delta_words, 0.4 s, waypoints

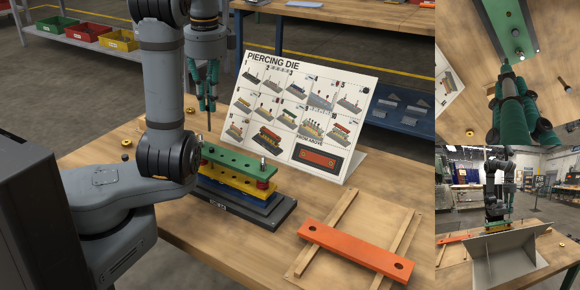R -37 452 917, 0 100 2, -28 2 -96, 15. Base. Camera 686, -2 53 85, 100 3 0

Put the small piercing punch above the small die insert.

R right 31 down 11 near 63 tipnear 1 close 7
